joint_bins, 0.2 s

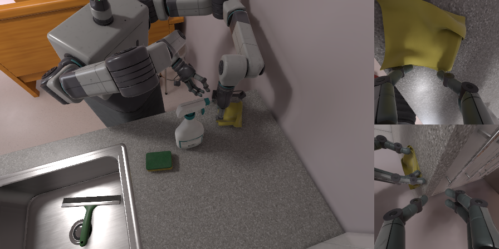R joints 133 -5 -107 113 -118 89 124, 474 84 924, 82 -4 -58, -57 2 -82, 32, tips 0 -25 145, 12 24 147, -12 24 146. L joints 114 23 -97 82 -75 79 -5, 585 -17 938, 2 -19 -98, 46 -87 17, 63, tips 0 9 145, 12 -54 147, -12 -88 140. Torso joints 161. Camera 664 -423 1602, -23 41 -88, 88 47 -1

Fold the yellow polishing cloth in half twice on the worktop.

128 128 128 128 128 128 128 66 128 128 128 128 128 128 128 128 128 129 117 125 115 130 140 126 126 128 128 128 128 128 128 128 128 128 128
